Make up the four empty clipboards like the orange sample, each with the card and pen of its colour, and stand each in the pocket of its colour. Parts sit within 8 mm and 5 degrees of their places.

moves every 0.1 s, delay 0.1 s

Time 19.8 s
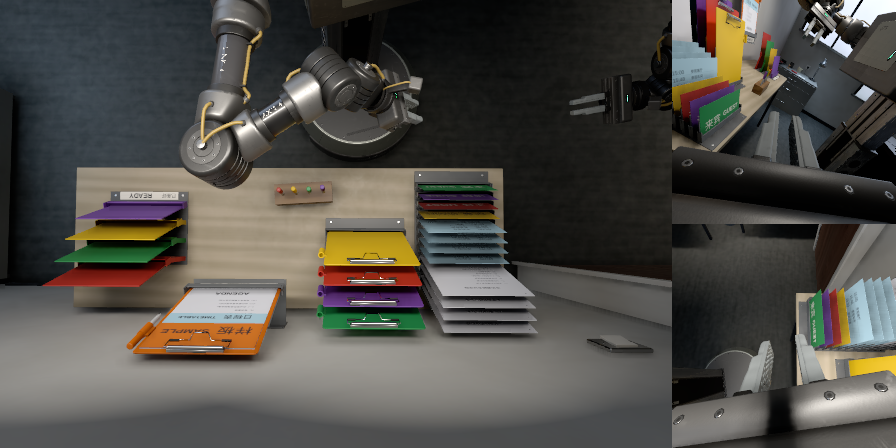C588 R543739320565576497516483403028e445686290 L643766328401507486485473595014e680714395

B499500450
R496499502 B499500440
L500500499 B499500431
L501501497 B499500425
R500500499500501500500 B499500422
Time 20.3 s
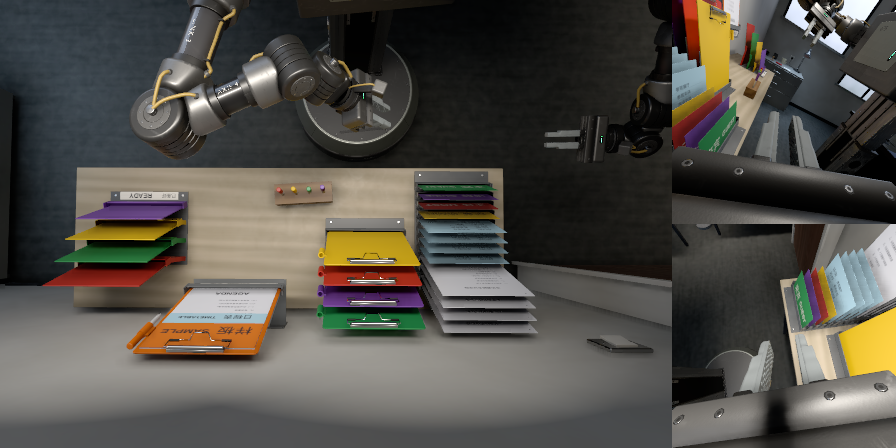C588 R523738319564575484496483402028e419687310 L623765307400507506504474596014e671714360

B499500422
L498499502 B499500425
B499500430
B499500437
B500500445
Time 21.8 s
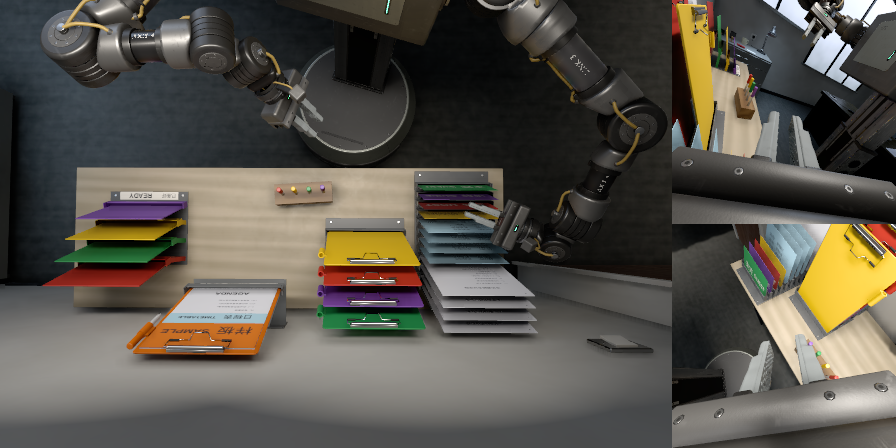C588 R490738307557575467468482407028e392686318 L582765267406507534531474591014e648714307

B564503557
B565504559
R501500500 B562504558
B559503552
B550502543
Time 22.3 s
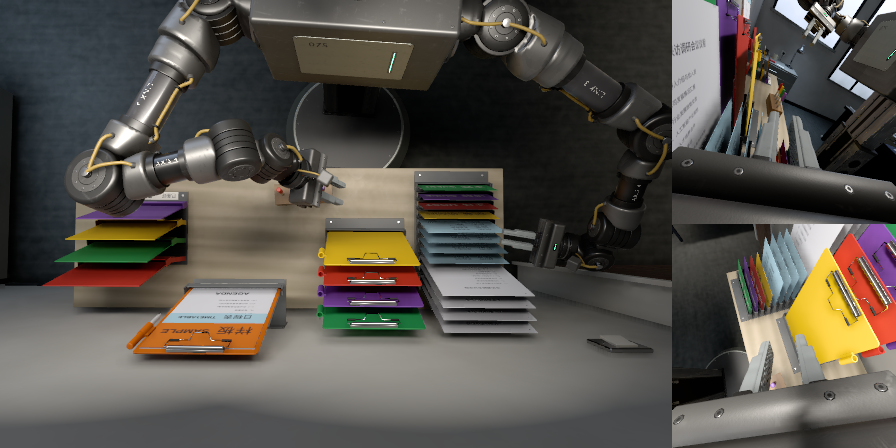C588 R506738270563575480489483402028e406686261 L605765251401507513511474596014e660714305

B540502536
B529501527
L499498503 B515501512
R498499504
hold
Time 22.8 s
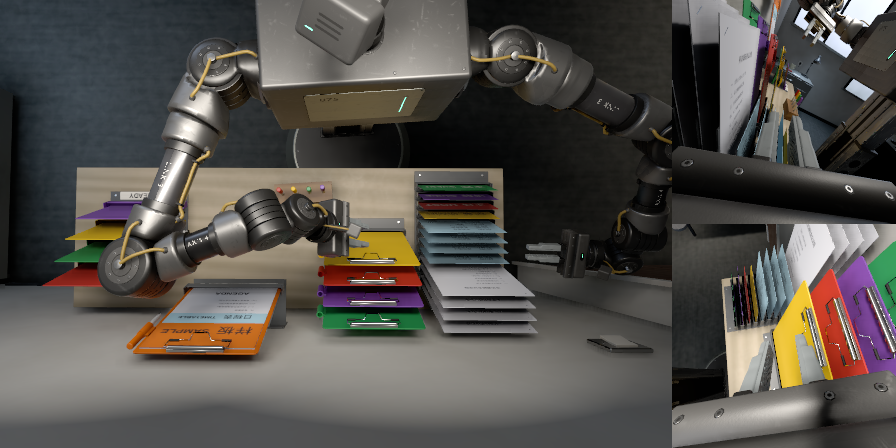C588 R516739254564576486499483401028e415687241 L616766244400507504502474596014e664714303

L498498502
hold
R501500498
hold
hold
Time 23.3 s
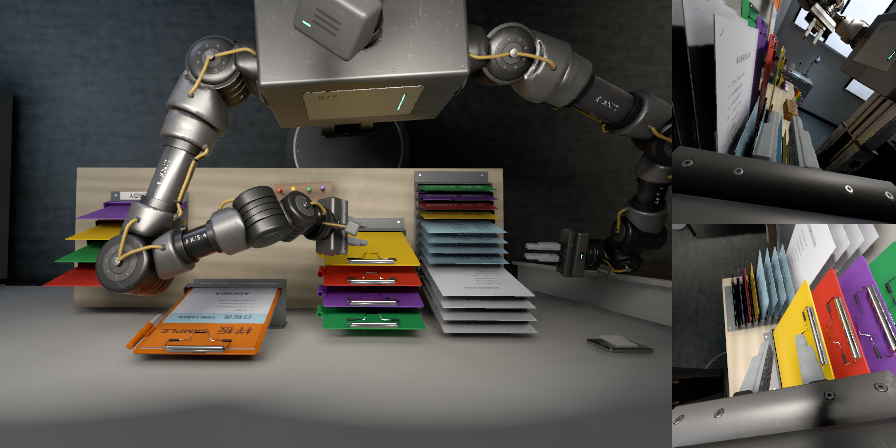C588 R516738254564575486499483402028e415687241 L615765244400507504502474596014e664714303

hold
hold
hold
R500505491 L501506489 B500500500
R500509482 L501512478
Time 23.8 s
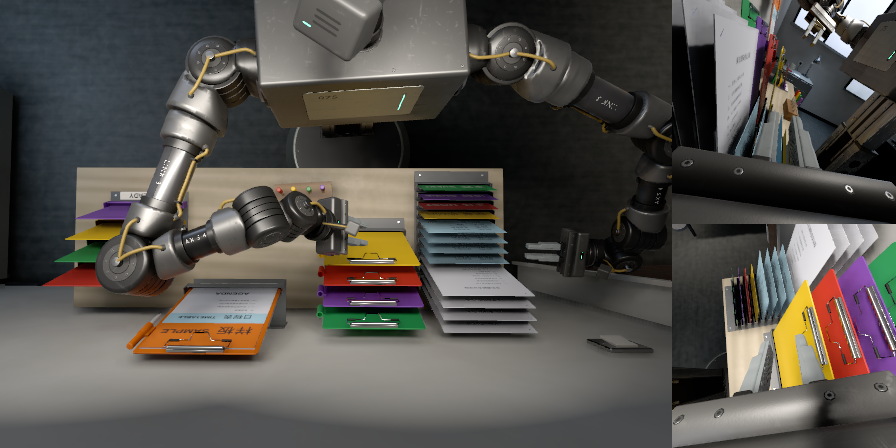C588 R515739254564575486499483402028e414687241 L616766244400507503501474597014e663714302

R498514474 L500518466
R497515470 L500520461
R498514474 L500519465500499500500
R499510480 L500514475
R500505491 L501507488
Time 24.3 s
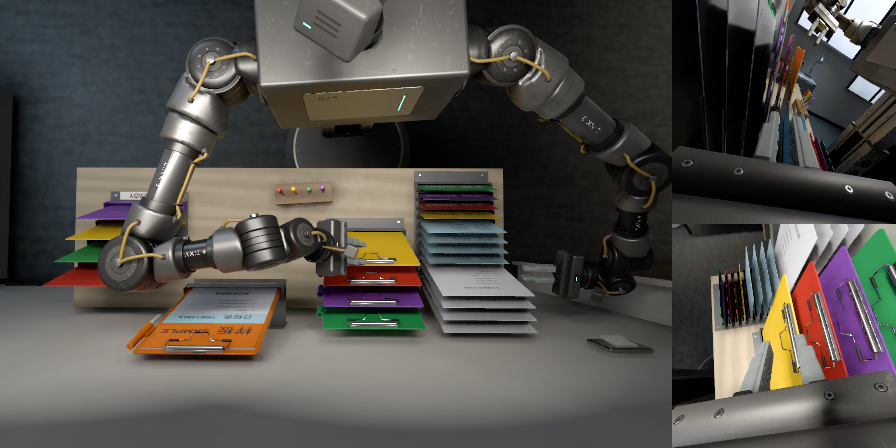C588 R515745241564575486499483401028e410697242 L616774227400507503501474597014e652725286

hold
hold
hold
R500500499
R500506498 L496501499
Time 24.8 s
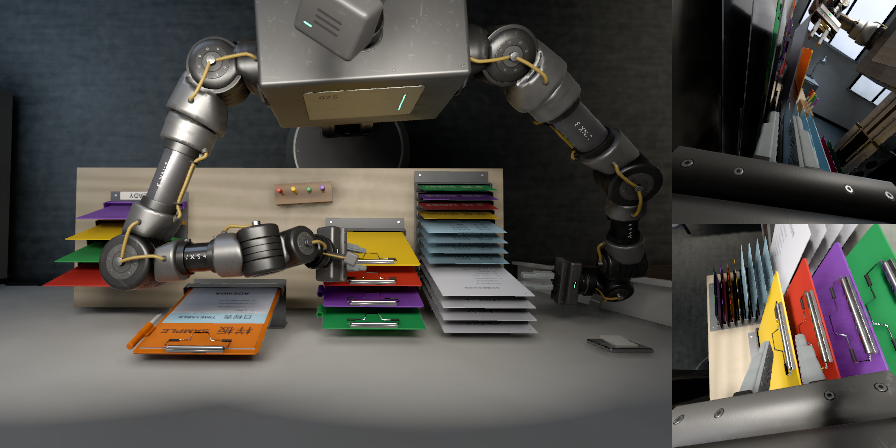C588 R515746240564575486499483402028e410698242 L616775227400507503501474597014e651726285

R500515498 L490501500
R500521497 L486501501
R500523497 L485500501
R500518500503500500500 L488500500
R500511505508500500500
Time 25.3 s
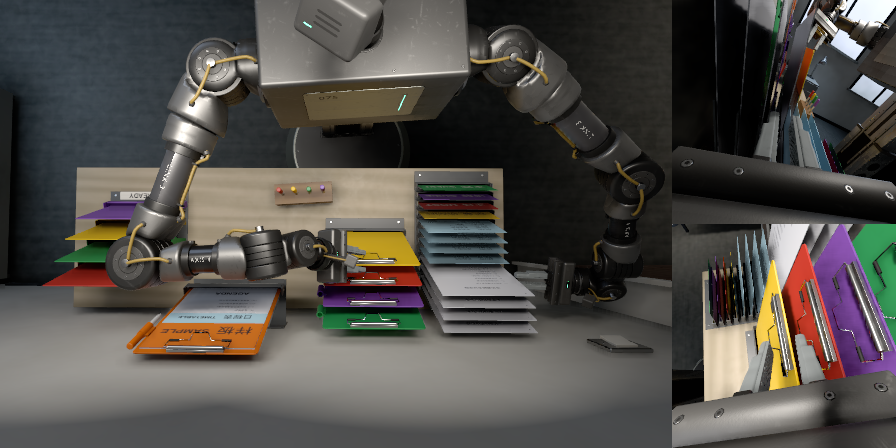C588 R515755239564576487499484401028e410706242 L610775227400507503501474597014e652726286

R500504511513499500500
R500501516518500500500
R500501517518500500500
R500501515516500500500
R500501511511500500500
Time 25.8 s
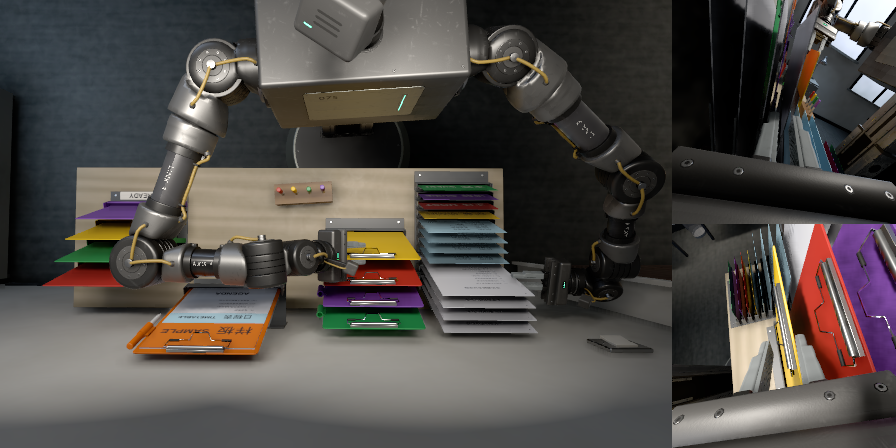C588 R515756246564576506499508400028e409708243 L610775227400507503501474597014e652726286

hold
hold
hold
R500499500500500500472 L500500500500500500486
hold
hold
